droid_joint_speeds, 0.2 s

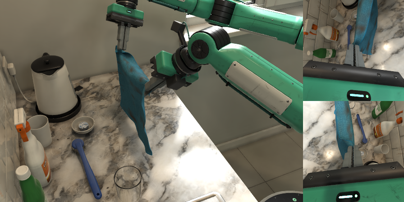R joints 93 53 -64 54 -73 91 -92, 742 -482 1240, 34 53 -78, 91 1 40, 3. L joints 98 -8 -75 54 -102 65 -35, 738 -240 1243, 44 -50 -74, -86 1 -51, 3. Torso joints 681. Camera 964 335 1697, -28 -72 -63, -93 37 0

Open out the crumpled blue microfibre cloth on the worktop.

[0.04, 0.00, 0.02, -0.04, -0.02, -0.02, -0.02, 1.00, 0.06, -0.06, 0.00, -0.14, -0.02, -0.02, -0.06, 1.00, 0.000]
